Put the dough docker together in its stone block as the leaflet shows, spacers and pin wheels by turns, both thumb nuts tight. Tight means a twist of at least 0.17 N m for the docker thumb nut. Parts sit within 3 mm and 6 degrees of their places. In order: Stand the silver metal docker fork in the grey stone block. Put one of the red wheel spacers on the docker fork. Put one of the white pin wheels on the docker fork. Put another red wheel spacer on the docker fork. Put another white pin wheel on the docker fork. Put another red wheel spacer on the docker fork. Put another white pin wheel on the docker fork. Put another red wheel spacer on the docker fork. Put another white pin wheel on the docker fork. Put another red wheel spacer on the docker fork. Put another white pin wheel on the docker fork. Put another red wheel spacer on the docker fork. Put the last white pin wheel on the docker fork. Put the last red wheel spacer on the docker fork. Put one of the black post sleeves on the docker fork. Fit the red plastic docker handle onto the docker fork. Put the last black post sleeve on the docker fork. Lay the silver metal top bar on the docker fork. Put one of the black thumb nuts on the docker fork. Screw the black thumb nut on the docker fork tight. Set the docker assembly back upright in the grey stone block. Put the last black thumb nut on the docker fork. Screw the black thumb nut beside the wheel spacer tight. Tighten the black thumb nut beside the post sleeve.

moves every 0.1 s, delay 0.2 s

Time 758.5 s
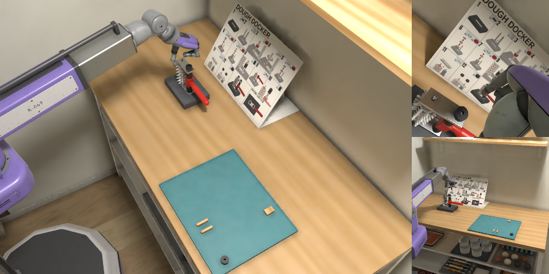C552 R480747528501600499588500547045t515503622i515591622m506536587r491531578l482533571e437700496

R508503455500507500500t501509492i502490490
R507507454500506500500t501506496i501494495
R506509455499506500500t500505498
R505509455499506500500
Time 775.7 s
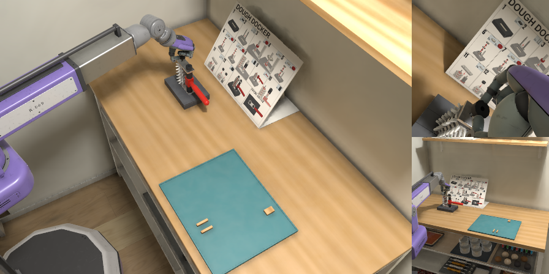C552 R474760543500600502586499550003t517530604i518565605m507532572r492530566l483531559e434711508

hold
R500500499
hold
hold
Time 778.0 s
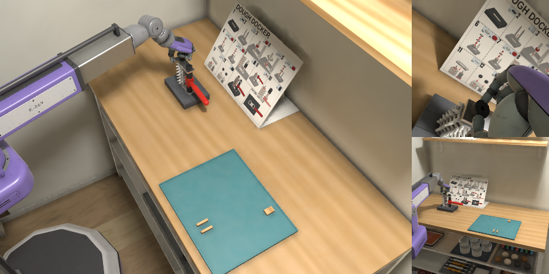C552 R474762543500600502594500535003t517530603i518565605m507532572r492530566l483531559e432712511

R499500499500520500500
R499500499500519500500
R499500499500519500500
R499500499500520500500
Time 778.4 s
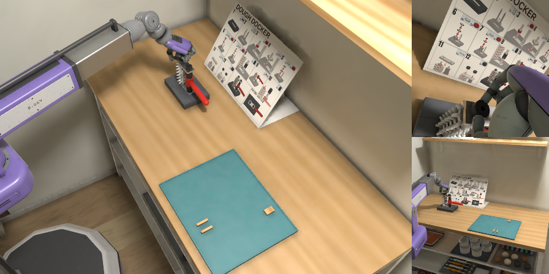C552 R474762543500600502600499508003t517530603i518565605m507532572r492530566l483531559e429713518

R499500499499520500500
R499500500499520500500
R500500500500519500500
R500500499500519500500
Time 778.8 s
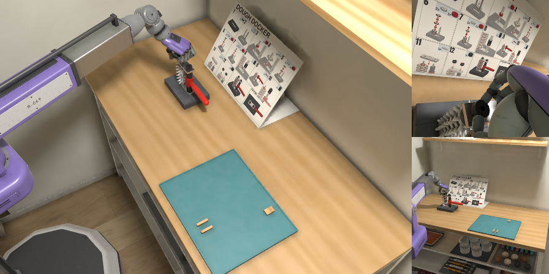C552 R474762543501600502598500481003t517530603i518565605m507532572r492530566l483531559e429713525

R500500499500519500500
R500500499500520500500
R500500499500519500500
R500500499499516500500
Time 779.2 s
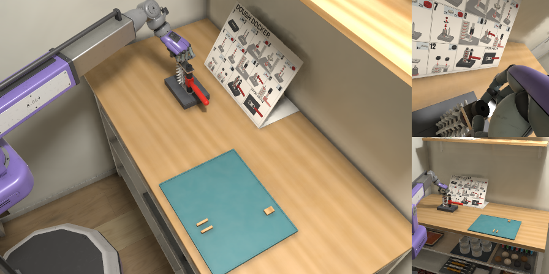C552 R474762543501600502589499455003t517530603i518565605m507532572r492530566l483531559e430713532

R500500499499512500500
hold
hold
hold
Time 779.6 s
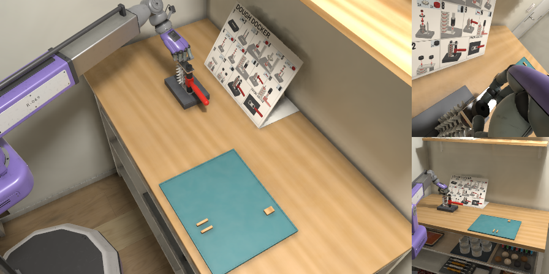C552 R473762543502600501577499436003t517530603i518565605m507532572r492530566l483531559e433713538

Rt500501500i500497499r500500499
Rt499500500i500499500r500499500
Rt500499500i500501500r499500500
Rr500500499
Rt500498500i500501500r500500499
Rt500498500i500501500
Rt499494501i499506500m500500501r500500501
Rt500494501i499507500m500501507r500501506l500500506
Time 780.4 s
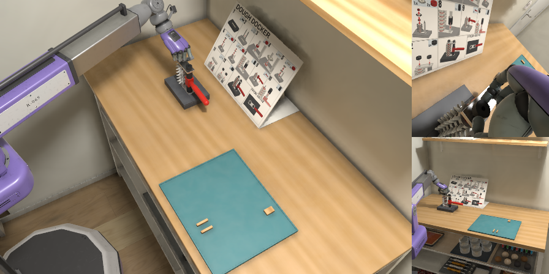C552 R474762543502600500576499435006t517528603i518567605m507532572r492529566l483531559e433713539

Rt500496501i499505500m500502509r499501507l499501505
Rm500503509r499501507l499501508
Rm500503508r499501506l499501506
Rl500500505
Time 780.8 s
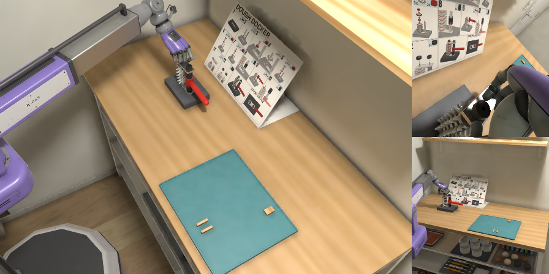C552 R474762543502600500576499435016t516523604i517573605m507534579r492530572l482532563e433713539

Ri500499500r500501503
Rl500500502
Rm499500501
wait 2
R500493498
R500488498
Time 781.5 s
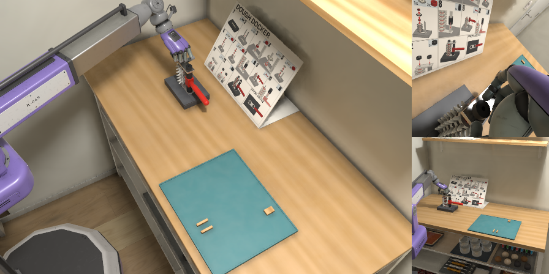C552 R474762543502600501576499435016t516523605i517573605m506536586r491531578l482532570e433713538

R500485499500498500500
R500485500500495501500
R500486500500490501500
R500488500499487501500
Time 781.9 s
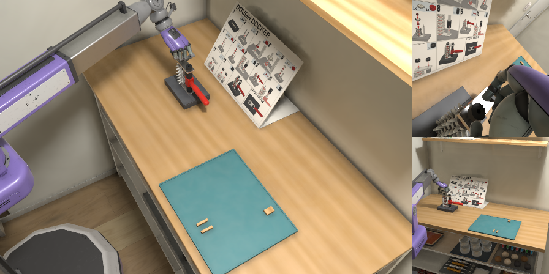C552 R474759543502600500577499436016t516523605i517572605m506536586r491531578l482532570e433710538

R500490499499486501500
R501491499499487501500
R501493499
R500496499500497500500
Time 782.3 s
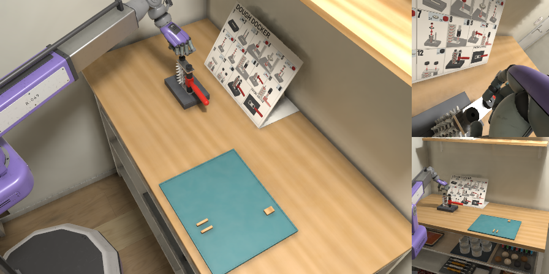C552 R474754544500600499586500449016t516523605i517572605m506536586r491531578l482532570e432706535

hold
hold
hold
R499499499500493500500
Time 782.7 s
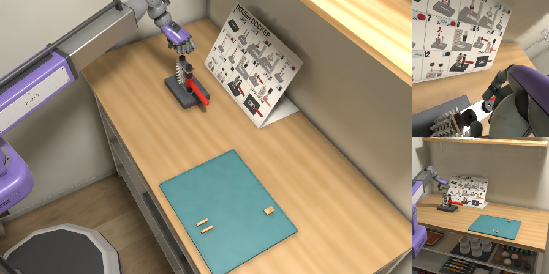C552 R474753544500600499589500455016t516523605i517572605m506536586r491531578l482532570e432704534

R499499499500484500500
R500499498500469500500
R500499498501457500500
R499499498501451500500
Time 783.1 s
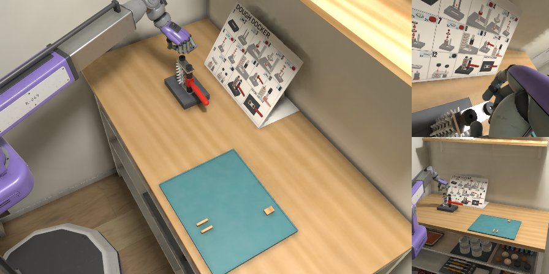C552 R474753544500600498595500469016t516523605i517572605m506536586r491531578l482532570e431704532

R499499498501449500500
R499499498501449500500
R500498498501449500500
R500498498501449500500
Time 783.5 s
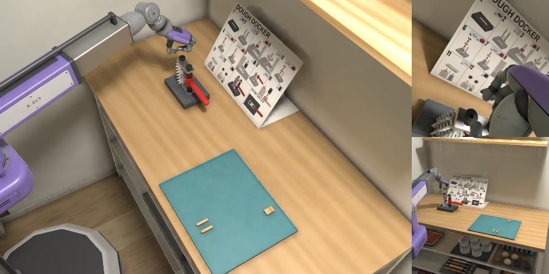C552 R474753544500600498593501536016t516523605i517572605m506536586r491531578l482532570e431705515

R501499498501449500500
R501499498501450501500
R500499498501450501500
R500499498501449501500
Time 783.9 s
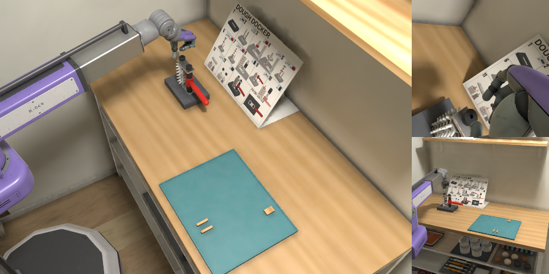C552 R474753544502600498547501588016t516523605i517572605m506536586r491531578l482532570e441704503

R500499499501450502500
R501498499501459502500
R500498499501469502500
R499499498500482501500
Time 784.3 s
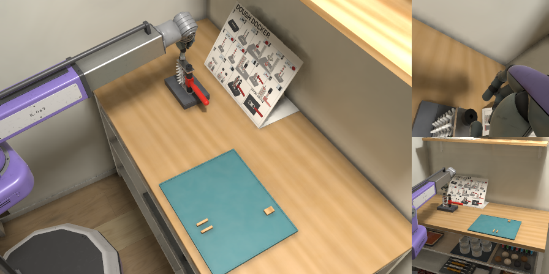C552 R473753544502600500481501598016t516523605i517572605m506536586r491531578l482532570e459704502

R500499499500493501500
R499499499
hold
hold
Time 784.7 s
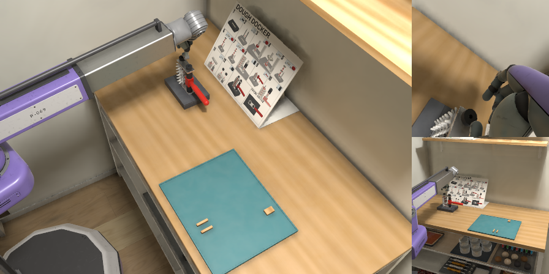C552 R474753544501600501460500592016t516523605i517572605m506536586r491531578l482532570e467704505

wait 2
Rt501498503i500504505m500502504
Rt502490511i499514512m499514520
Rt501479516i503523514m499533533
Rt498473513i506524508m500553530
Rt497478507i505516502m501548518
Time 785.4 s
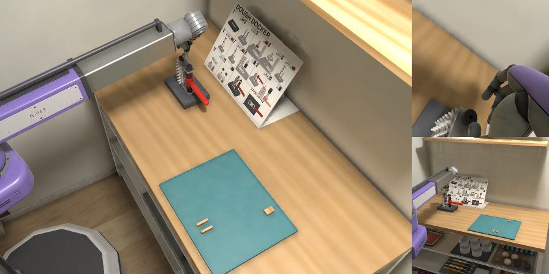C552 R473753544501600500460500592024t517520609i517578611m506539593r491531578l482532570e467704505

Ri505508499m502534504
Rt499495500m501519499
hold
R500499499t500501499i500499500m500499499
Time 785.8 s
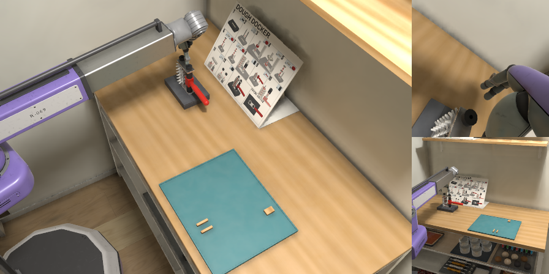C552 R473753544501600500460500592092t515492623i522602619m506595624r491531578l482532570e467704505

R500503499t500505500i500496502m500493500
R499507499t500508500i500493502m500490500
R499510499t500510500i500491502m500489500
R499509498t500510500i500491502m500489500
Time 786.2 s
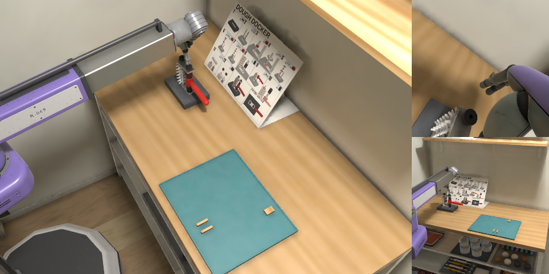C552 R474753544501600500460500592093t515493622i524602620m506600623r491531578l482532570e467705505

R500505498t500511500i500493502m500489500
R500505499t500512500i500492501m500489500
Rt500512500i500491500m500489500
R499505501i500490500m500489500
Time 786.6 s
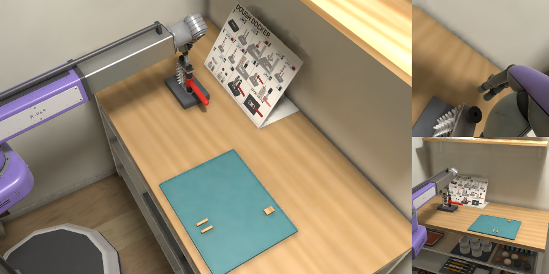C552 R474756543501600500460501592073t515500622i524591622m506586623r491531578l482532570e467707505

Rt500512500i500490500m500495500
Rt500512500m500496500
Rt501514500i500495500m500498500
Rt501515499i500495500
